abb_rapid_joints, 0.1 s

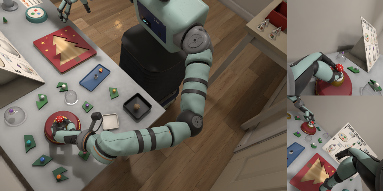R joints 132 72 -66 132 -129 117 -129, 459 -111 198, 0 0 -100, 100 0 0, 81, tips 13 -10 103, 18 89 104, 3 90 105. L joints 77 60 -40 74 136 -59 32, 695 159 67, -23 -81 -54, -97 26 2, 2, tips 14 -30 104, 13 -51 105, 5 -38 53. Torso joints 78. Base. Camera 754 443 725, -45 -26 -85, -74 64 20
T_ROB_R: MoveAbsJ [131.6,71.7,-66.3,132.0,-129.2,116.6,-128.8], vmax, fine, tool0;
T_ROB_R: g_MoveTo 80.6;
T_ROB_R: Set_thumb [12.6,-10.3,103.3];
T_ROB_R: Set_index [17.8,89.0,104.3];
T_ROB_R: Set_middle [3.4,89.6,105.3];
T_ROB_L: MoveAbsJ [76.7,60.1,-40.5,73.6,135.7,-58.7,32.4], vmax, fine, tool0;
T_ROB_L: g_MoveTo 2.2;
T_ROB_L: Set_thumb [14.0,-29.6,104.3];
T_ROB_L: Set_index [13.3,-51.0,105.1];
T_ROB_L: Set_middle [5.4,-37.8,52.6];
Set_torso [77.7];
Set_base [0.0,0.0,0.0];

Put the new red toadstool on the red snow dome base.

T_ROB_L: g_MoveTo 0.0;
T_ROB_L: Set_thumb [14.0,-28.6,104.3];
T_ROB_L: Set_index [13.3,-50.0,105.1];
T_ROB_L: Set_middle [5.4,-37.8,52.5];
